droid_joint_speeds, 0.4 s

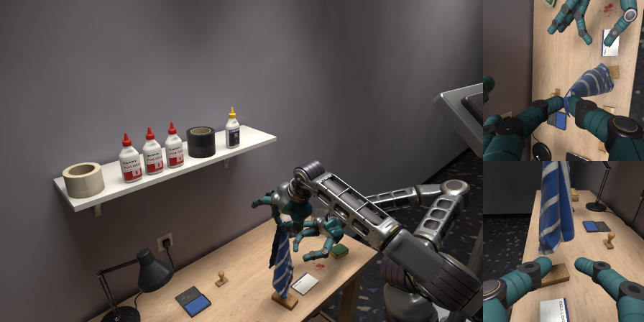R joints 12 -73 -79 136 0 41 -11, 122 -603 1089, 93 -13 -34, -12 -99 4, 38, tips 0 -35 232, 37 164 207, 0 31 234, -37 164 207. L joints -38 62 67 62 -44 76 3, 290 -596 1338, -19 -46 -87, -5 89 -46, 0, tips 0 17 233, 37 -125 232, 0 -10 236, -37 -124 232. Torso joints 62. Camera 1111 103 2103, -60 -68 -42, -75 66 -1

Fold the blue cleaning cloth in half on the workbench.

[0.00, 0.00, 0.00, 0.00, 0.00, 0.00, 0.00, 0.81, 0.000, 0.000, 0.000, 0.000, 0.000, 0.000, 0.000, 0.000, 0.000, 0.000, 0.000, 0.000, 0.00, 0.00, 0.00, 0.00, 0.00, 0.00, 0.00, 1.00, 0.000, 0.000, 0.000, 0.000, 0.000, 0.000, 0.000, 0.000, 0.000, 0.000, 0.000, 0.000, 0.000]
